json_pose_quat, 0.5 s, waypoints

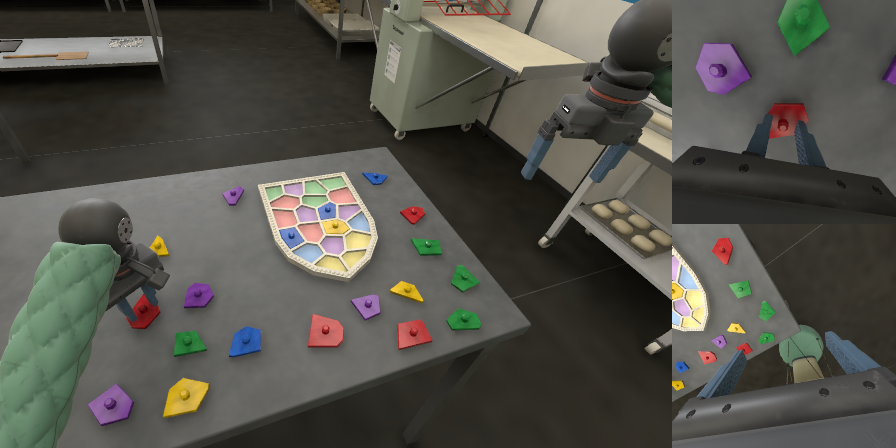R 638 68 307, 0 0 -100, 0 -100 0, 110. L 546 792 24, 0 0 -100, -80 59 0, 32. Base. Camera 178 482 615, 72 -7 -69, -3 -100 8
{"right": {"position": [0.638, 0.068, 0.307], "rotation": [0.001, 1.000, 0.000, -0.001], "gripper": 0.110}, "left": {"position": [0.546, 0.792, 0.024], "rotation": [0.002, -0.451, 0.893, 0.000], "gripper": 0.032}, "base": [0.000, 0.000, 0.000]}

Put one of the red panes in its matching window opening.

{"right": {"position": [0.638, 0.069, 0.307]}, "left": {"position": [0.547, 0.792, 0.021], "rotation": [0.001, -0.451, 0.893, 0.000], "gripper": 0.026}}
